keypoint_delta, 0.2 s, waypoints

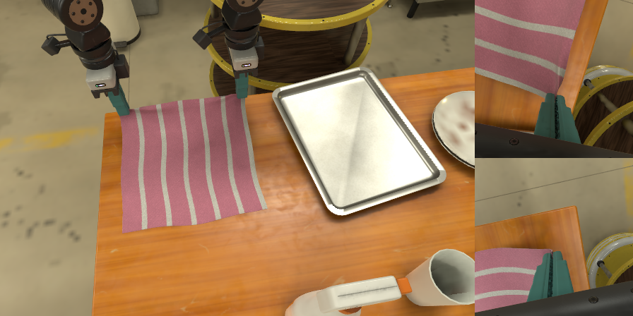R -268 586 477, 1 100 -3, -17 3 98, 2. L 2 586 525, 1 100 -2, -17 3 98, 2. Camera 654, -1 86 51, 100 1 0

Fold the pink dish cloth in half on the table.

R501455493497501508498500499 L501456494500500499499501508
